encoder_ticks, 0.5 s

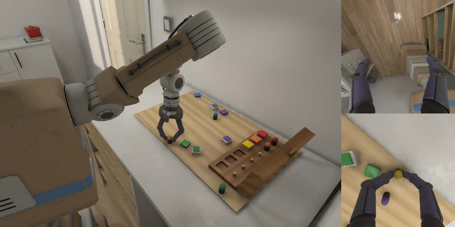R joints 29 126 -56 134 -57 17 60, 102 -499 32, -13 11 -98, 63 78 0, 15, tips 0 -16 146, 0 16 146. L joints 143 9 -146 68 -74 62 -139, 453 279 249, 0 0 -100, 0 -100 0, 126, tips 0 75 146, 0 -74 147. Torso joints 466. Base. Camera -452 -269 577, 75 -32 -58, -40 -92 -1
2376,3481,1415,3577,1398,2236,2733,15,0,-16,146,0,16,146,3676,2155,383,2827,1211,2752,472,126,0,75,146,0,-74,147,466,0,0,2048

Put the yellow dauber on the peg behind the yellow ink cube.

2387,3561,1430,3561,1374,2309,2560,0,0,-2,139,0,-6,136,3677,2156,383,2828,1211,2751,472,126,0,75,146,0,-74,147,466,0,0,2048
